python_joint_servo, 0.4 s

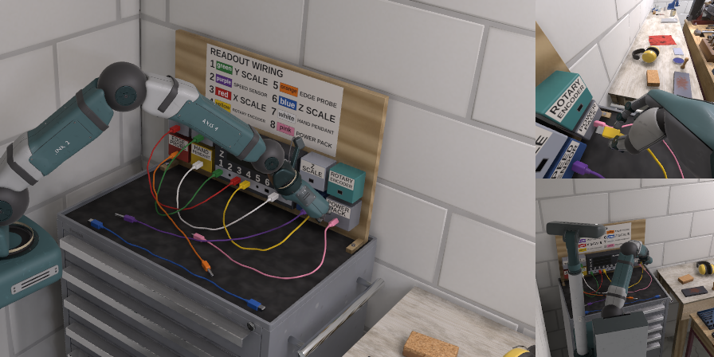R joints 33 41 85 17 74, 675 -351 123, 61 30 -74, 4 -94 -34, 5, tips 17 23 126, 25 47 119, 5 40 64. Torso joints 732. Base. Camera -689 -1315 1118, 68 56 -48, 66 -75 6
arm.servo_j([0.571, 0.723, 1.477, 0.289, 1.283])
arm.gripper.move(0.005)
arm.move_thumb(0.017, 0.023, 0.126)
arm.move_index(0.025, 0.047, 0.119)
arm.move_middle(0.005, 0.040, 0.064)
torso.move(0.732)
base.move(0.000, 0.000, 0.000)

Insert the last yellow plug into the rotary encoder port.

arm.servo_j([0.579, 0.749, 1.352, 0.389, 1.282])
arm.gripper.move(0.000)
arm.move_thumb(0.021, 0.038, 0.124)
arm.move_index(0.019, 0.038, 0.114)
